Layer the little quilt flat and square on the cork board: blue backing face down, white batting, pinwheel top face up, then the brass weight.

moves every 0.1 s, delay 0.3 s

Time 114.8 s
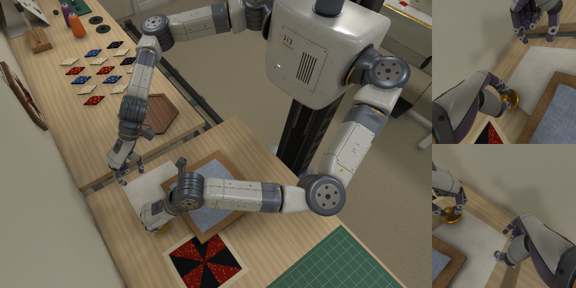C554 R439702361520597485427504431030t515516624i515578625m506544575r490540566l479539560e456646468 L464708327500600500599500513012t516468624i525444625m507439625r490459558l479460552e570666329

L501493500
L501488500
L502485500
L501483500
L501484500t503475490i497512495m499517492
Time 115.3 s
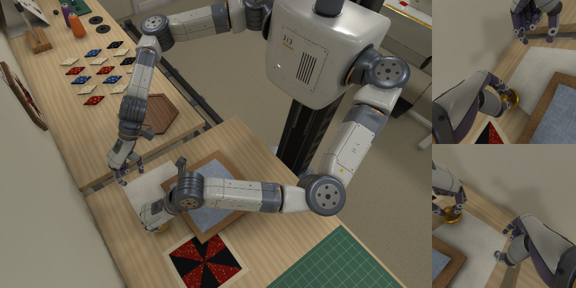C554 R439702361520597485427504431030t515516624i515578625m506544575r490540566l479539560e456646468 L464706327500600500599500513011t516468624i525444625m506439625r490457556l478458551e570665328

L501488500
L501492499
L500496499t500477491i497509497m502519491
L500497499i497509497m502520490
Lt499480492m501519491
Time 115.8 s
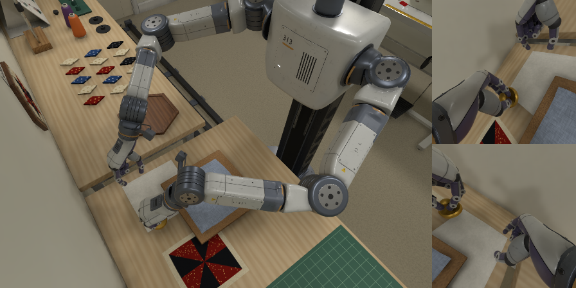C554 R439702361520597485427504431030t515516624i515578625m506544575r490540566l479539560e456646468 L464700327500600500599500513004t518463623i524449624m503440626r489457556l478458551e570663327

Lt500480491i499502499
Li500499500m498518490
L502499499
L505499496499500500500
L510498493498499500500
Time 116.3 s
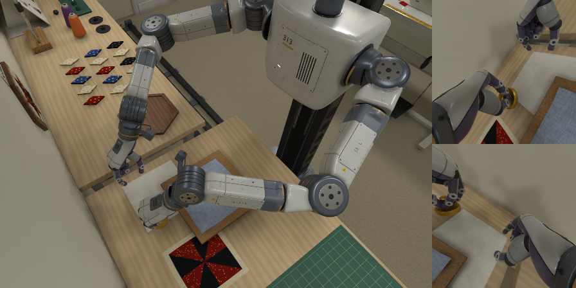C554 R439702361520597485427504431030t515516624i515578625m506544575r490540566l479539560e456646468 L464699327500600500599500513001t516462623i522454622m508438627r489457556l478458551e570663327

L514498490498499500500t501481492i500499501m496520490
L517498488498499500500
L519498487498499500500m498522488
L519498488498499500500i499502499m501523486
L518498489498499500500t499482493i498509496m503522488e517498490
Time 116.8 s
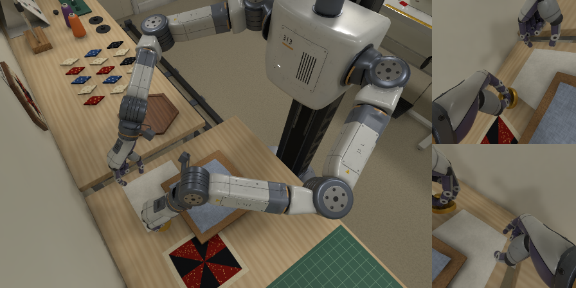C554 R439702361520597485427504431030t515516624i515578625m506544575r490540566l479539560e456646468 L468699324500600498599500514001t516461622i522453623m505439626r489457556l478458551e575663324

L518499489497499499500
L518498490497499499500t497481492m502519489
L518499492497498499500
L519498492498498500500
L519499493498498500500t496480492
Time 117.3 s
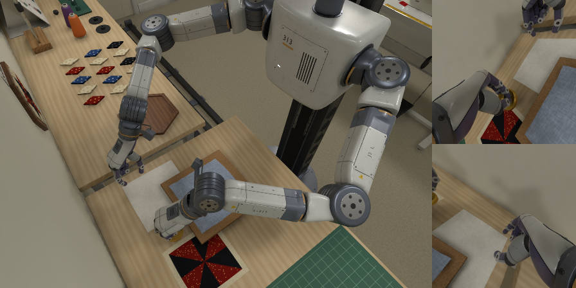C554 R439702361520597485427504431030t515516624i515578625m506544575r490540566l479539560e455646468 L477699318501600494599500516000t518462623i523453623m504441626r489457556l478458551e583663320

L519499494498499500500
L520499495497498499500
L520498496497498499500
L521499497497498499500
L521500498498498500500
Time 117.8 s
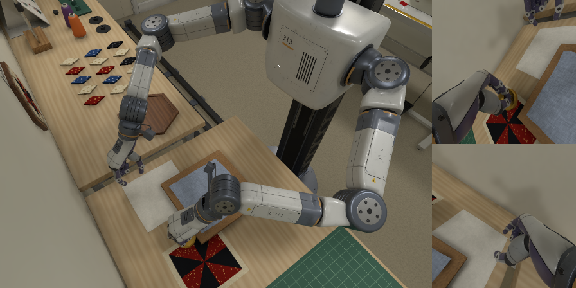C554 R439702361520597485427504431030t515516624i515578625m506544575r490540566l479539560e455646468 L487699314501599490598501519000t517462623i523454623m505441626r489457556l478458551e592664317

L522501497498497500500t496480491
L522500497497497500500
L522501498497497499500
L522501499497498499500
L522501500498498499500
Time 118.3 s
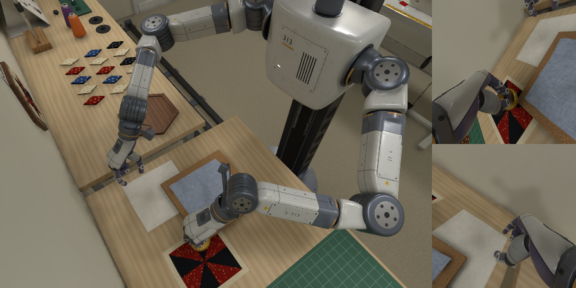C554 R439702361520597485427504431030t515516624i515578625m506544575r490540566l479539560e455646468 L497699312502599486597501523000t517463623i523454623m505441626r489457556l478458551e602664315

L522501500498497499500
L522501501497497499500t495480491
L521500502497497499500
L521501503498497499500e519496498
L522501503498497499500
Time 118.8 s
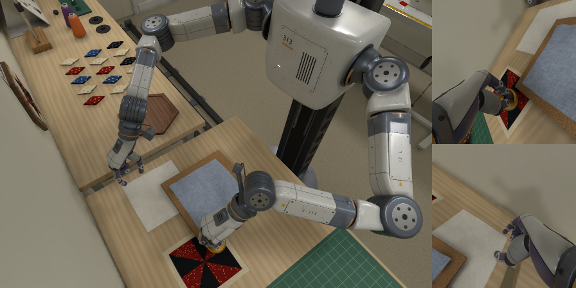C554 R439702361520597485427504431030t515516624i515578625m506544575r490540566l479539560e455646468 L509700312504598481596501528000t516463623i523455622m505441626r489457556l478458551e611664314

L522501503498498499500
L521500503498498500500
L521501503498497500500
L520501503498497499500
L519502504498498499500
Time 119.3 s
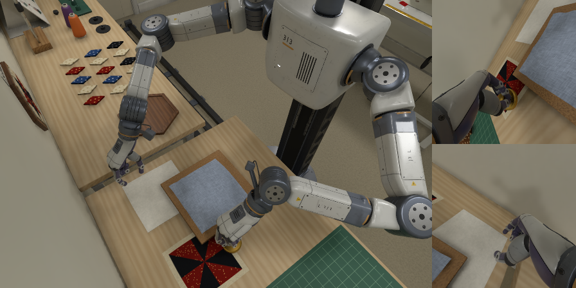C554 R439702361520597485427504431030t515516624i515578625m506544575r490540566l479539560e456646468 L519701313506597477595501532000t516463623i522455622m505441626r489457556l478458551e620663314

L519503503498498499500
L519504505498498499500
L520505505498497499500
L519505506498498499500t495480492m500520488
L520505506498497499500
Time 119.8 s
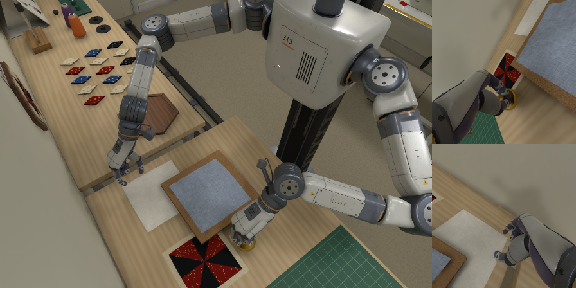C554 R439702361520597485427504431030t515516624i515578625m506544575r490540566l479539560e456646468 L528702314508596475594502535000t516463623i522455622m505441626r489457556l478458551e629662315

L520504506498498499500
L520505507498498499500m502522487
L519506507498498499500
L517505507
L514504506499498500500m499520488
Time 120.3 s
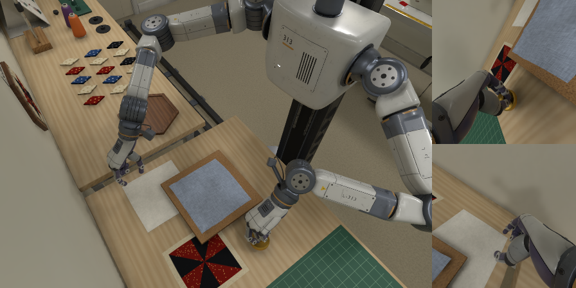C554 R439702361520597485427504431030t515516624i515578625m506544575r490540566l479539560e456646468 L538705317510595472592502539000t514463623i522456622m502441625r489457556l478458551e636661316

L510503505
L506502503t497478491m498519489
L503500501t499477491i499501500m495518490
Lt501478491i499501499m498520488
Lt501480492i499502499m503522487
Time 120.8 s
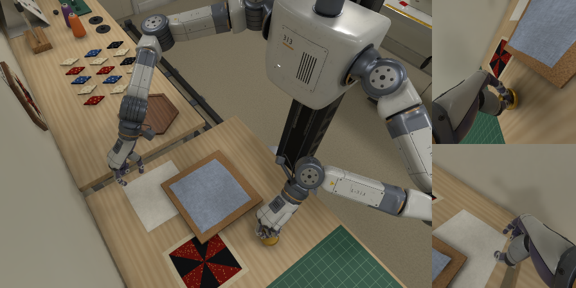C554 R439702361520597485427504431030t515516624i515578625m506544575r490540566l479539560e456646468 L545707320511595470591502541000t512465624i521459621m510441625r489457556l478458551e641660317

Lm499521488
hold
L500500500
L500502500t502477491m495519489
L500504501
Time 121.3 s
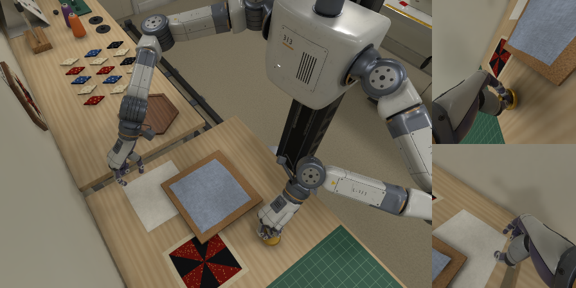C554 R439702361520597485427504431030t515516624i515578625m506544575r490540566l479539560e456646468 L545707320511595470591502541000t511465624i520459620m510441625r489457556l478458551e641660317

L500504501t504477492m496520489
L500504500t504478492m498522487
L500503500
Lt503480492m501523486
L500501500m498521488
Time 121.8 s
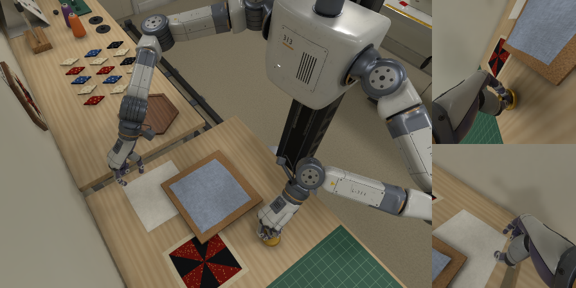C554 R439702361520597485427504431030t515516624i515578625m506544575r490540566l479539560e456646468 L545709320511595470591502541000t512463623i521458621m503440626r489457556l478458551e642661318

hold
hold
Lt502489496i500501499m500511494
L500501500t499500500i500500501m500501500
Lt500502500i500498500m499498500
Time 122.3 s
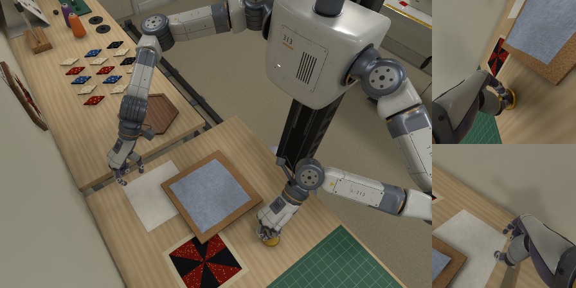C554 R439702361520597485427504431030t515516624i515578625m506544575r490540566l479539560e456646468 L545710320512595470591502541000t512464624i521458621m506440626r489457556l478458551e641661318

Lt500504500i500495500m499497499
Lt502510500i502481503m500491499r500501502l500501501
Lt503525500i503465504m500478498r501504504l501503503
L500501499t504527500i502466503m500479499r500501505l500501504
Lt502513500i501468500m500491500r500501503l501501503
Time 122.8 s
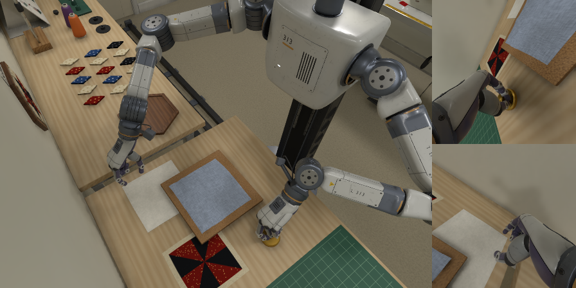C554 R439702361520597485427504431030t515516624i515578625m506544575r490540566l479539560e456646468 L545710320511595470591502541006t511466623i521455621m506436626r489457556l478458551e641661318

Lt501501500i501482499m500501500r500499504l501501505
L500500500t500496501i500499501r500499504
Li500507502r500499503l500500504
Lm500501500r500500502
Lt500499500
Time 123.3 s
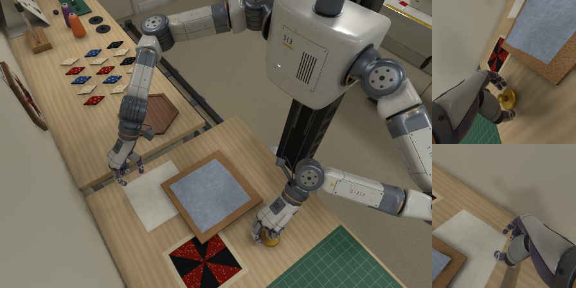C554 R439702361520597485427504431030t515516624i515578625m506544575r490540566l479539560e456646468 L545710320511595470591502541059t515489624i524411624m506418625r490459562l479461557e641661318

L500499500r500501501
hold
Lr500501501
hold
hold
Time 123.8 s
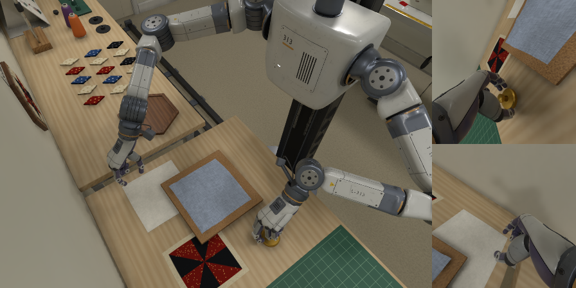C554 R439702361520597485427504431030t515516624i515578625m506544575r490540566l479539560e456646468 L545710320511595470591502541052t515487625i523419626m506419625r490459566l478461560e642661318

L500493499
L500486499502500500500
L499477500504500500500e498488494
Re499497500 L497474502507500500500
L491473501508499501500
L485475498508499502500
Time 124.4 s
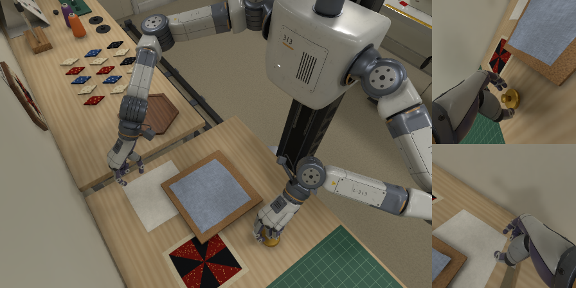C554 R439702361520597485427504431030t515516624i515578625m506544575r490540566l479539560e455646468 L545705320511596473591501542052t515487625i523419626m506419625r490460566l478461560e642659317

L480479496508499503500
L478483496508499503500
L480488496506498503500
L485493498504499502500
L492496498502499502500
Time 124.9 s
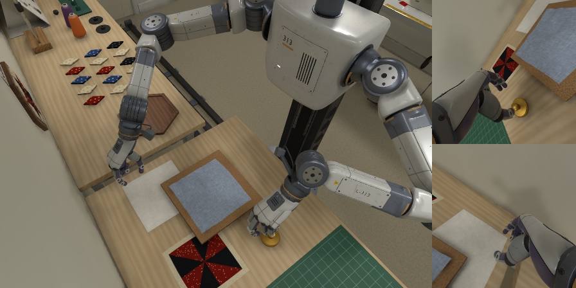C554 R439702361519597485427504431030t515516624i515578625m506544575r490540566l479539560e455645468 L538694319508599486590499543052t515487625i523419626m506419625r490460566l478461560e636657314

hold
hold
hold
hold
Lt500501500i500499500m500501500
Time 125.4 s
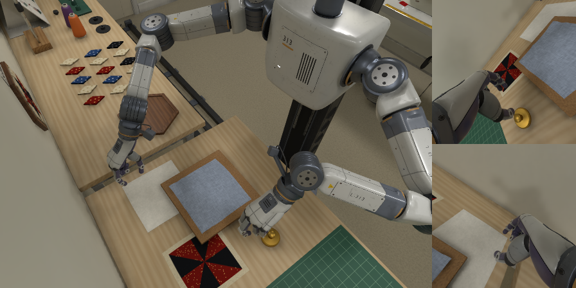C554 R439702361520597485427504431030t515516624i515578625m506544575r490540566l479539560e455645468 L534692319506599490590499544052t515487625i523419626m506419625r490460566l478461560e633657313

Lt500506501i499493501m500511497
Lt500515501i496484501m499525482
Lt500521499i494480499m500531463
Lt500518498i494484497m501523461
Li496492497m501510474
hold
Lm500501494
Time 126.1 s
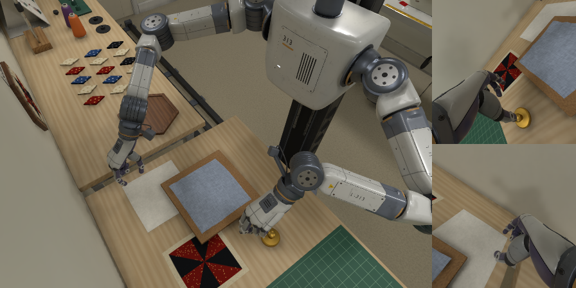C554 R439702361520597485427504431030t515516624i515578625m506544575r490540566l479539560e455645468 L534692319506599490590499544065t515506625i518399626m505451595r490460566l478461560e633657313

Lm500500496
hold
hold
hold
hold
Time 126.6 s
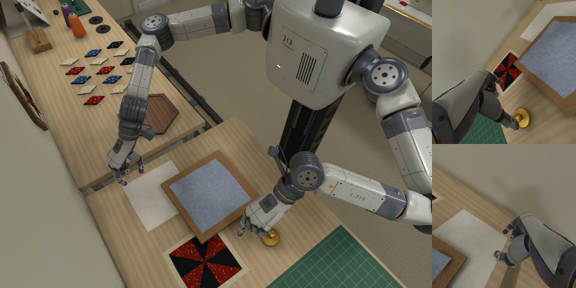C554 R439702361520597485427504431030t515516624i515578625m506544575r490540566l479539560e455645468 L534692319506599490590499544069t515512623i516399625m506456575r490460566l478461560e633657313

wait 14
Rt500501500i500498500 L494500501502500501500t500496501i499502500
Rt500503500i500496500m500500499l500500499 L486500501505499502500t500484501i499511500
Rt500511499i501488499m500500497r500500498l500500498 L476500501508499503500t500484501
R499500500t500504500i500495500m500500499r500500499l501500500 L470500502509498504500t500488500i500507499
Rt500498500i500502500m500500501r500500501l500500501 L467500502509498505500t500488500i500509500
R499501500t500495501r500500501l500500501 L467500502509498505500t500487500i500512500
L468501503509498504500t500489500i500511500
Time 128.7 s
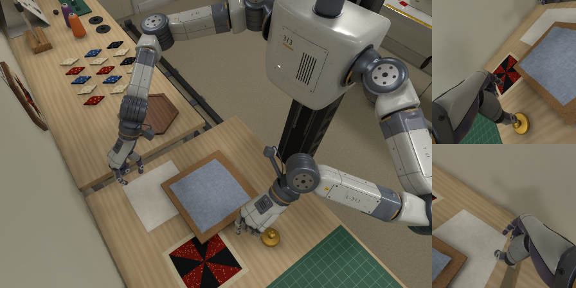C554 R439702361519597485427504431020t515523624i516570625m506544573r490540565l479539559e455645468 L528692320503600497589498545048t515496624i515410626m506456575r490460566l478461560e626660313

L468501503508498504500t500497500i500504500
R499501500 L467502503508499504500t500498500i500504500
L468502502507499504500t500501500
R499501501 L468502503506499503500t501490499i502513498m500500498r500500498l501500498e474503503
L468501503505498503500t500496499i500506499m500500499r500500499l501500500
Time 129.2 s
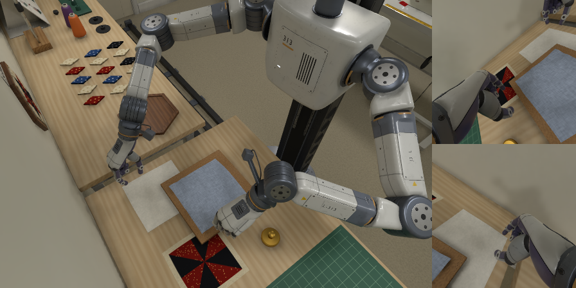C554 R439702361520597485427504431026t515518625i515575625m506544574r490540566l479539560e455645468 L511692322496599512588498548029t515483625i515422626m506456574r490460566l478461560e613665314

R499501501 L469502503504499502500t500501500i500497500m500500501r500500501
R500501500500500499500 L469503504504499501500m500500501r500500501l500500501
R500501500 L468504504
R500501500 L467505505t500501500
R499502500 L466505506501500500500
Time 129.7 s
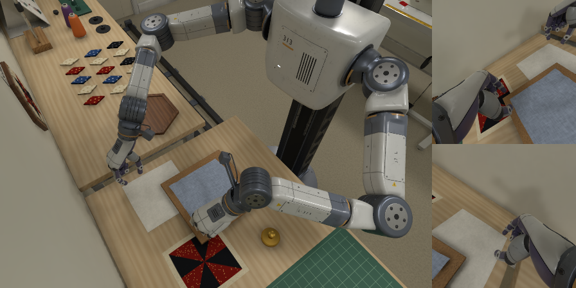C554 R438703361520597485427504431026t515518625i515575625m506544574r490540566l479539560e455645468 L496693323492597522587497549023t515480624i515427625m506457574r490460566l479461560e600667316

R499502500 L464506506
R499502500501500500500 L463508505
R499503500 L463509505
R499503500 L465510506500500500500
R499505500500500499500 L468512506
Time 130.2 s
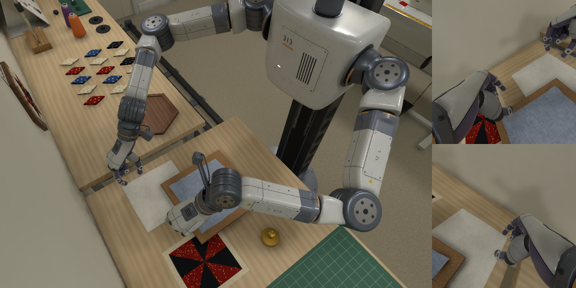C554 R438703361520597485427505431026t515518625i515575625m506544574r490540566l479539560e455646468 L479696326492597524587495549026t515482624i515425625m506457574r490460566l479461560e583667322

R498506500 L474514505500499500500
R499507500 L480516504
R499509500 L487518502
R500511500 L492520501
R499511500 L497519500
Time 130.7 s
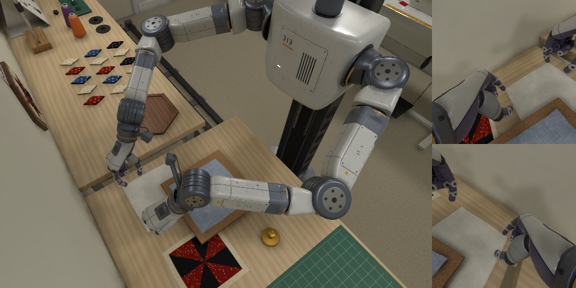C554 R437706361521597486427506431026t515518625i515575625m506544574r490540566l479539560e456647467 L463702328493597525587494549026t515482624i515425625m506457574r490460566l479461560e570666329

R499508500 L498515500500500500500
R499505500 L499508500
L500503500
hold
hold
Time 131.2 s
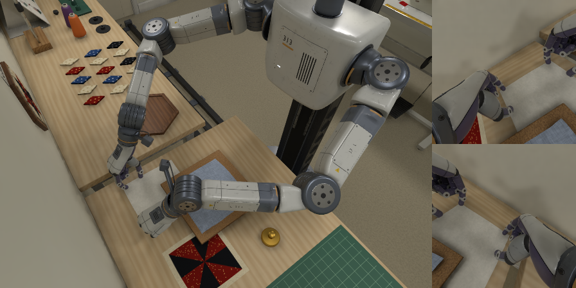C554 R437710361521597486427506431026t515518625i515575625m506544574r490540566l479539560e456648467 L460710329493597525587494549026t515482624i515425625m506457574r490460566l479461560e568669332

L500500500
R500501500 L499501500
R499503499 L499504500
R499505499 L499505500
R500506499 L500505499
L500503499
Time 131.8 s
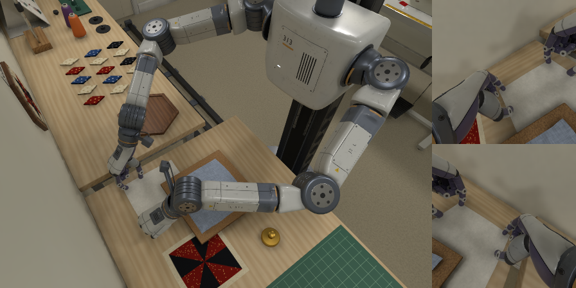C554 R437711361521597486427506431026t515518625i515575625m506544574r490540566l479539560e456649467 L460711329493597525587494549026t515482624i515425625m506457574r490460566l479461560e568669332

R502502500 L501502501
R504502502 L503502503
R506503505i500501501 L506502504
R508503506 L508501505i499501500e509501495
R508503507i499500500 L509501505
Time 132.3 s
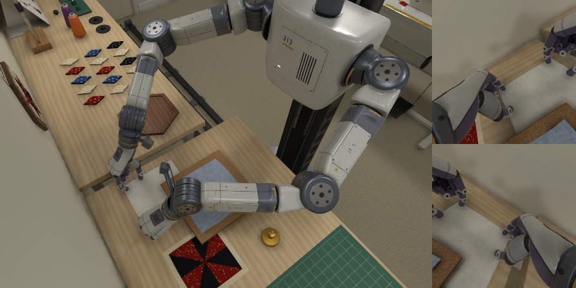C554 R437712361521597485427505431026t515518625i515575625m506544574r490540566l479539560e456649466 L460712329493597525587494549026t515482624i515425625m506457574r490460566l479461560e568670332

R507503506i499498500 L507501505
R504503505 L505502503
R503503503i500498500
hold
Ri500497499
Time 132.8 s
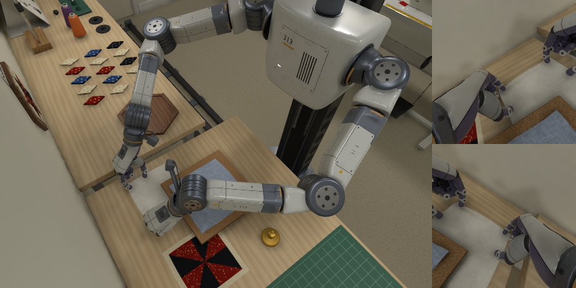C554 R441712363521597485427505431027t515518625i515577626m506544574r490540566l479539560e456649469 L464712331492597525587494549026t515482624i515425625m506457574r490460566l479461560e572671330

hold
hold
hold
R499502501t500505500i500495500 L500501501t500495500i500505500
R499501501i500496501
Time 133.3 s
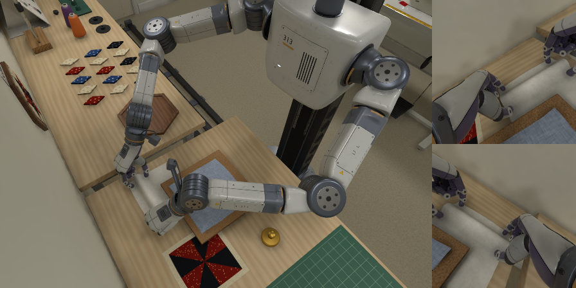C554 R441712364521597485427505431026t515518625i515574625m506544574r490540566l479539560e456649470 L464712331492597525587494549026t515482624i515425625m506457574r490460566l479461560e572671330

Rt500505500 L499500501i500505500
R500500501t500505500i500495500 L499499500499500500500t500496500i500505500
R500500501500500501500t500505500i500493500 L499499500499500501500i500505500
Rt500505500i500493500 L500499500t500496500i500505500
R500500501499500501500t500505500i500494500 L500499500500500501500t500496500i500505500
Rt499505500i500493500 Lt500496500i500505500
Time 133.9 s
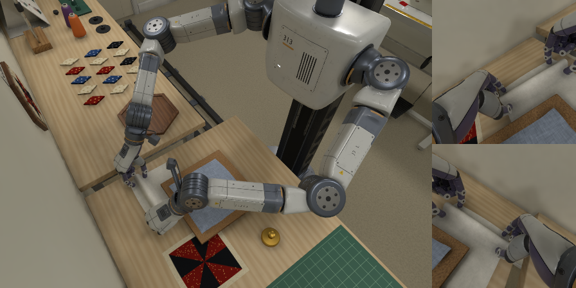C554 R441712364521597485427505431015t515526625i515568626m506544574r490540566l479539560e456649470 L464712332492597524587495549016t515475624i515432625m506457574r490460566l479461560e572671330

Rt500505500i501493500 Lt500496500i500505500
Rt500505500i501493500 Lt500496500i501505500
Rt500506500i501493500 Lt500496500i501506500
Rt500506499i501493499 Lt500496500i501506500
Rt500506499i501492498 Lt499496500i500506500
